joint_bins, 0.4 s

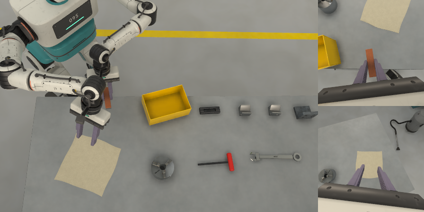R joints 125 25 -111 60 96 -107 101, 575 -317 245, 11 -38 -92, -96 -26 0, 50. L joints 96 2 -83 90 84 -87 51, 444 -107 79, 22 -16 -96, -60 -80 0, 25. Torso joints 230. Camera 914 -422 1306, -20 34 -92, 73 67 8

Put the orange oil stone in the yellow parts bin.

128 128 128 128 128 128 128 99 134 131 132 117 131 119 138 1 128
